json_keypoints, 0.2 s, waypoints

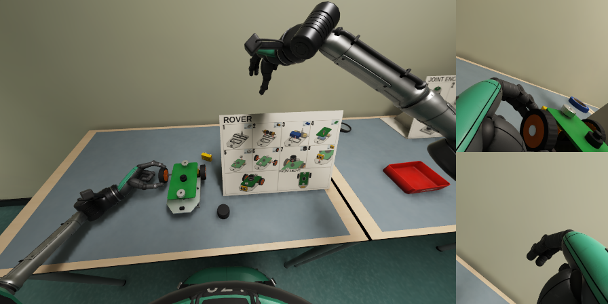R 605 -112 1146, 35 7 -94, 91 21 35, 66, tips 15 6 124, 24 87 126, 6 87 125, -10 40 66, -21 39 59. L 447 236 867, 12 -96 -25, -96 -5 -26, 49, tips 14 -15 124, 23 -79 125, 7 -80 125, -10 -43 56, -22 -42 51. Base. Head -2 42. Camera 117 -2 1344, 68 -2 -73, -3 -100 0
{"right": {"points": [563.3, -120.5, 1258.6, 565.7, -121.3, 1131.2, 643.9, -103.5, 1161.4], "thumb": [14.8, 6.5, 124.5], "index": [23.9, 86.9, 125.6], "middle": [6.1, 87.3, 125.5], "ring": [-9.8, 40.4, 65.8], "little": [-21.1, 38.8, 59.3]}, "left": {"points": [431.9, 350.9, 897.8, 413.4, 233.9, 858.1, 480.2, 237.7, 876.5], "thumb": [14.1, -15.0, 124.3], "index": [23.1, -79.1, 125.3], "middle": [6.5, -79.7, 125.2], "ring": [-10.4, -42.8, 55.9], "little": [-21.9, -42.1, 51.3]}, "base": [0.0, 0.0, 0.000], "head": [-0.030, 0.742]}

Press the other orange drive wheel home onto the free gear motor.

{"right": {"points": [562.9, -119.9, 1258.1, 565.4, -121.2, 1130.6, 644.0, -103.2, 1161.2], "thumb": [14.9, 5.7, 124.5], "index": [23.9, 86.8, 125.6], "middle": [6.1, 87.5, 125.5], "little": [-20.8, 38.8, 59.5]}, "left": {"points": [432.0, 350.7, 898.5, 420.3, 234.4, 859.9, 473.3, 237.2, 874.7], "thumb": [17.5, -48.1, 116.2], "index": [22.1, -63.3, 123.4], "middle": [6.5, -62.7, 121.2], "ring": [-10.7, -43.2, 55.7], "little": [-21.4, -41.8, 51.4]}, "base": [0.2, 0.1, 0.001], "head": [-0.027, 0.740]}
